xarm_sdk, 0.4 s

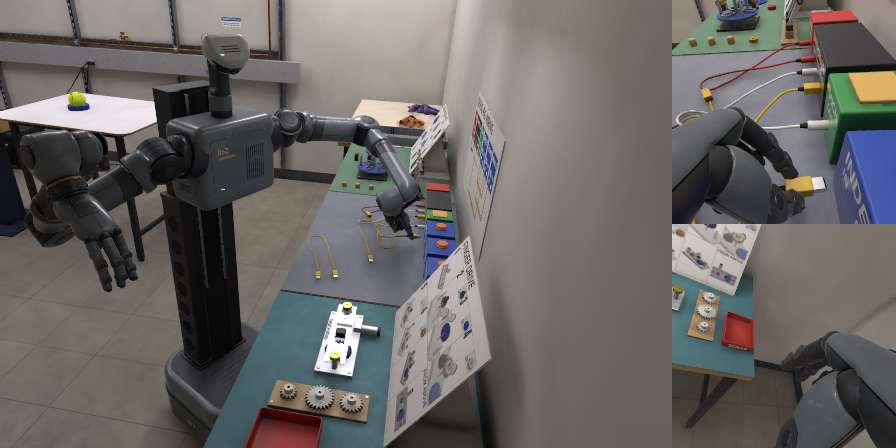R 370 -525 315, 0 0 -100, 100 0 0, 96, tips 17 -13 122, 29 106 123, 6 107 125, -18 107 121. L 488 409 46, 41 29 -86, 74 -66 12, 2, tips 19 -34 123, 25 -59 124, 6 -45 63, -14 -43 56. Base. Camera 1128 -827 789, -54 70 -46, 78 63 4
right.set_servo_cartesian([369.9, -525.4, 315.4, -180.0, 0.0, 90.0])
right.set_gripper_position(850)
right.move_thumb(16.9, -12.6, 122.0)
right.move_index(29.1, 106.0, 123.5)
right.move_middle(5.6, 106.9, 124.6)
right.move_ring(-18.0, 106.8, 121.1)
left.set_servo_cartesian([488.4, 408.6, 46.3, 171.9, -29.2, 52.0])
left.set_gripper_position(17)
left.move_thumb(19.4, -33.7, 123.5)
left.move_index(24.6, -59.2, 124.4)
left.move_middle(5.6, -45.1, 63.2)
left.move_ring(-13.6, -43.3, 56.3)
base.move(0.0, 0.0, 0.0)

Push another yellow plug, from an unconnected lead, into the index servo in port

right.set_servo_cartesian([369.8, -525.5, 315.5, -180.0, 0.0, 90.0])
left.set_servo_cartesian([488.5, 408.7, 47.2, 171.9, -29.3, 52.0])
left.set_gripper_position(0)
left.move_thumb(21.7, -47.0, 119.4)
left.move_index(23.5, -46.3, 119.2)
left.move_middle(5.6, -44.9, 63.8)
left.move_ring(-13.5, -43.4, 56.4)
